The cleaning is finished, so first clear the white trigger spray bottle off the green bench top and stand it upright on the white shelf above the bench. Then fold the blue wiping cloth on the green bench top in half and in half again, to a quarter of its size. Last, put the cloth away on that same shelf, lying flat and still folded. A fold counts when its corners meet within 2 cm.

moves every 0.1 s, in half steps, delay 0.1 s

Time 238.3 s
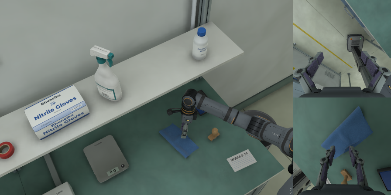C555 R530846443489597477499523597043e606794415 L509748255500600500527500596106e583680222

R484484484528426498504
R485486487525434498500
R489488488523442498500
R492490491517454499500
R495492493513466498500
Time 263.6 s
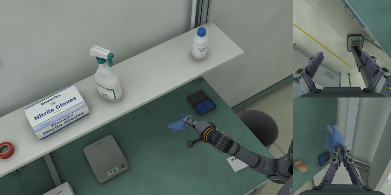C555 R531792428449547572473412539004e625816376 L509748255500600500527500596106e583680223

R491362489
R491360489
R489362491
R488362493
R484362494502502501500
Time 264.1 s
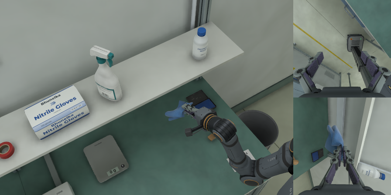C555 R529762425450547573473412539004e594809372 L508748255500600500527500596106e583680223

R479362498
R469366503503504503500
R458370512505504504500
R444382529505508504500
R433398545503510503500
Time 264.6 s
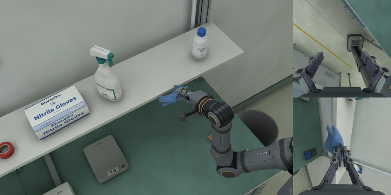C555 R520731426452546575475411538004e565784376 L508748255500600500527500596106e583680222

R422424568500510500500
R420448589497508500500
R424472606497506500500
R430490617
R437502622
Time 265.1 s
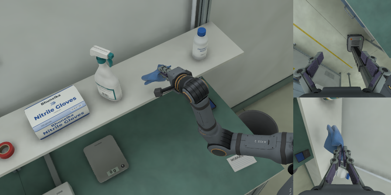C555 R505720442458547577476412541004e560769388 L508748255500600500527500596106e583680222

R441510623500498503500
R444520620
R447534612
R456558589
R471578559
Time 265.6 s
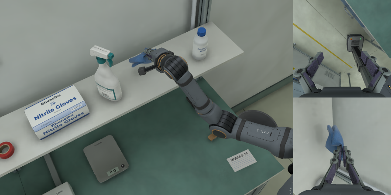C555 R492724468458548577476412542004e563759402 L509748255500600500527500596106e583680222

R497582513
R519572471
R535558443502498501500
R541550433
R542548431
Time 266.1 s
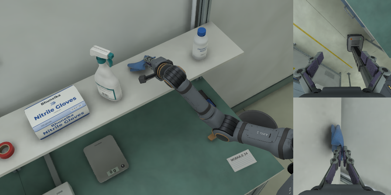C555 R492739467457547577477412541004e568770404 L509748255500600500527500596106e583680222

R540546434
R535542443
R530536452
R521524468
hold
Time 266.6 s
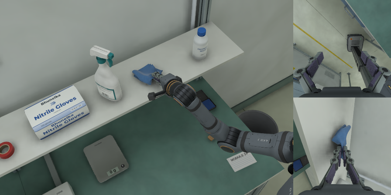C555 R500747454456546577477411540004e573784398 L508748255500600500527500596106e583680222

hold
hold
hold
R500494503500500500520
R499486504
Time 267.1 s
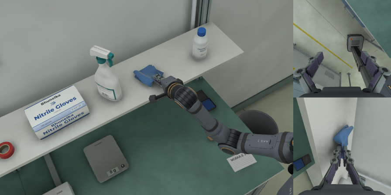C555 R500748453457547577477412541004e574786397 L508748255500600500527500596106e583680222

R499486504
R503490500
R512492486
R520486470500500500507
R530476452
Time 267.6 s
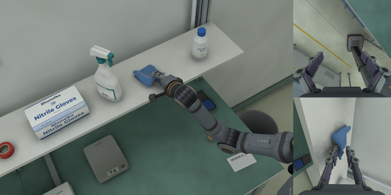C555 R501746452457547577477412541026e573784397 L508748255500600500527500596106e583680222

R536466442500500500521
R539452436
R540442434500500500524
R535442443
R529452456
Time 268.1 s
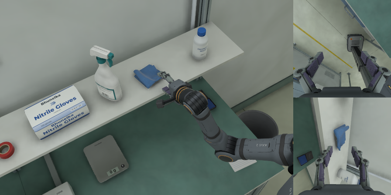C555 R508738439456547577477412540060e569784388 L509748255500600500527500596106e583680222

R519470474
hold
hold
hold
hold
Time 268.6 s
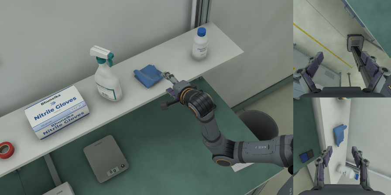C555 R510733435456547577476412540060e565781383 L508748255500600500527500596106e583680222

R503498500
R497498513496500499491
R489498538491500495500
R480500567485500493480
R475500589481500489500
R472502599478500489475
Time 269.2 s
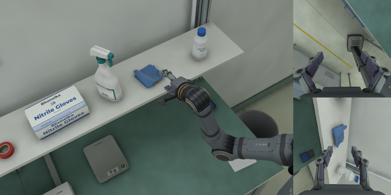C555 R507733441458552574474415545049e565775394 L509748254500600500527500596106e583680222

R470500603476500488500
R470498600478500489486
R470498600478500489500
R474498593479500490486
R477498583481498492500
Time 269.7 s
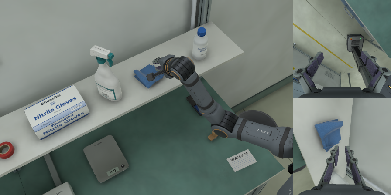C555 R501734461464567565467426558017e566761405 L509748255500600500527500596106e583680222

R484498560487498494500
R492496535
hold
hold
hold
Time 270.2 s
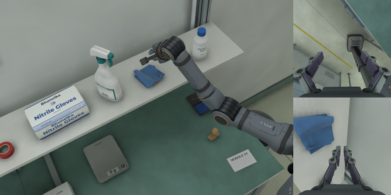C555 R497734474467575558463433565010e566748409 L509748255500600500527500596106e583680222

R503498497500500500500
hold
hold
R503498500
R504498498499504504500
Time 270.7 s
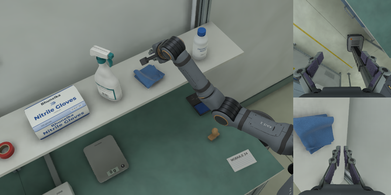C555 R497734473467575558463433565010e566748409 L509748255500600500527500596106e583680222

R504500498498512509500
R504502495494524516503
R504504493489538522500
R503504490487550531505
R505506488483562538500
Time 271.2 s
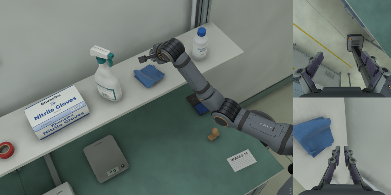C555 R497735473469574560481433572014e565749409 L509748255500600500527500596106e583680222

R504508485481570544503
R507508485480574546500
R506510484478576547500
R507508485478578547500
R504508485478578547505
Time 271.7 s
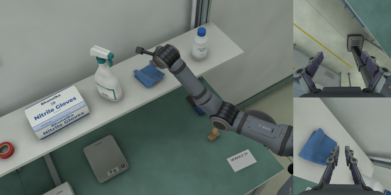C555 R498737470478574564541448575018e563750406 L509748255500600500527500596106e583680222

R506508484478578547500
R506508484480578549503
R507508485480576549500
R506510487481572544500
R506508487482564540500
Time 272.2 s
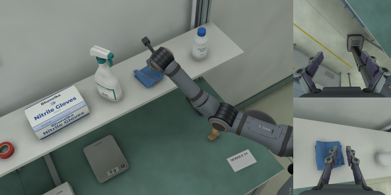C555 R498739467487577562589481542025e561747403 L508748255500600500527500596106e583680222

R505512488486552532503
R505520491489540525500
R504530495493526518500
R504536498495514509500
R503538500
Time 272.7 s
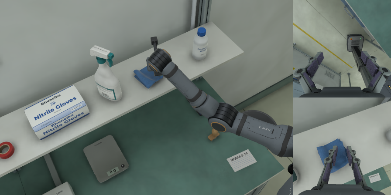C555 R498743465491581559599503510028e561747402 L509748255500600500527500596106e583680222

R504536498
R504528498
hold
hold
R503504500500500500500
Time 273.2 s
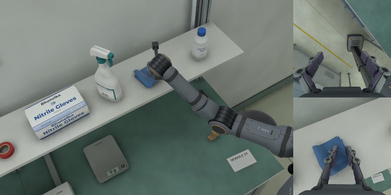C555 R499749465491581558599504509028e562752403 L509748255500600500527500596106e583680222

hold
hold
R500504500500502497504
R499504502500504494509
R496504502
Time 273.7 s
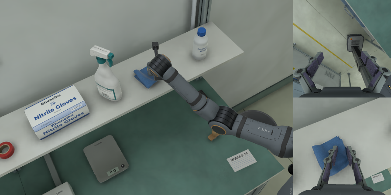C555 R498749465493581559600503508036e561751402 L509748255500600500527500596106e583680222

R496502502500504497505
R497502500500504500500
R499502502500504500505
R499502502
R499502502498502499500
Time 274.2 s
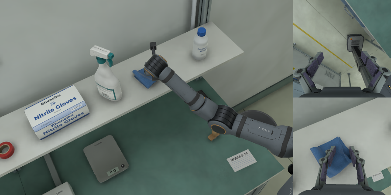C555 R497749465496581559600502505046e561749401 L509748255500600500527500596106e583680222

R499502502
hold
hold
hold
R502490501
